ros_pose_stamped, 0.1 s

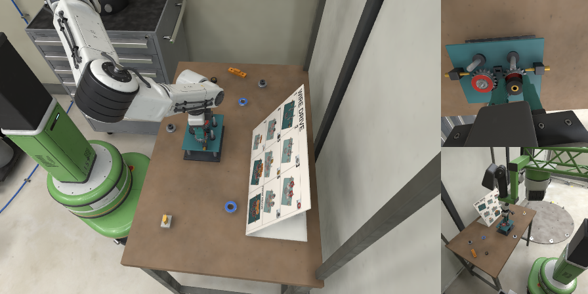R 619 -90 115, 0 0 -100, 7 -100 0, 28. Base. Camera 781 -702 935, -9 55 -83, 100 7 -6
pose: {position: {x: 0.6193, y: -0.0895, z: 0.1152}, orientation: {x: -0.999, y: -0.036, z: 0.000, w: 0.001}}
gripper: {position: 0.0282}
base: {forward: 0.0000, left: 0.0000, turn_left: 0.000}

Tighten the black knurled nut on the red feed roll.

pose: {position: {x: 0.6194, y: -0.0893, z: 0.1150}, orientation: {x: -0.975, y: 0.224, z: -0.001, w: 0.001}}
gripper: {position: 0.0193}
